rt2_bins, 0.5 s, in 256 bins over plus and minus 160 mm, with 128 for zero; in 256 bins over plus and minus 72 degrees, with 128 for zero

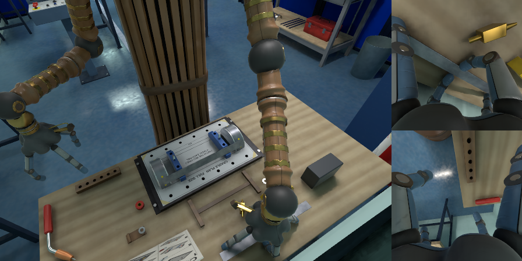R 301 -521 150, 0 0 -100, 76 -64 0, 149, tips 0 -84 179, 144 0 159, 0 85 179, -146 0 158. L 714 153 1, 0 -1 -100, -100 -7 0, 25, tips 0 22 163, 136 0 166, 1 -23 162, -138 -1 164. Base. Camera 885 -69 813, -65 11 -75, 23 97 -6

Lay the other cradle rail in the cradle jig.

0 128 128 128 128 128 128 60 128 128 128 128 128 128 128 128 128 128 128 128 128 128 132 128 128 128 242 128 127 128 128 128 128 128 129 127 133 128 131 128 128 128
